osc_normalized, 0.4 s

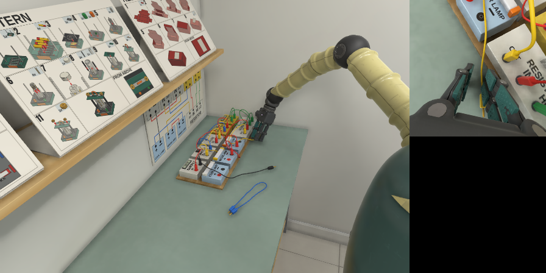R 902 -408 850, 11 40 -91, 95 -32 -3, 28. Base. Camera 14 616 1647, 69 -52 -51, -63 -77 -6

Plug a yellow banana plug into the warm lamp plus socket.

[0.030, -0.047, 0.007, -0.277, 0.072, 0.098, 0.49, 0.000, 0.000, 0.000]
